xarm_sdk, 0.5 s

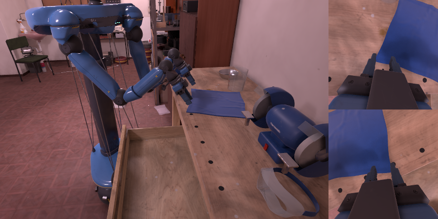R 590 122 226, 51 27 -82, 47 -88 0, 41. L 460 362 226, 45 36 -82, 62 -78 0, 40. Camera 1094 -683 718, -56 66 -50, 77 64 -2
right.set_servo_cartesian([590.0, 122.3, 225.7, -179.9, -35.1, 28.1])
right.set_gripper_position(366)
left.set_servo_cartesian([460.1, 362.0, 225.8, 179.8, -35.2, 38.6])
left.set_gripper_position(363)

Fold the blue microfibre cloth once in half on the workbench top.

right.set_servo_cartesian([595.5, 124.3, 187.4, -179.9, -35.0, 28.6])
left.set_servo_cartesian([465.0, 363.4, 187.5, 179.9, -35.0, 38.1])
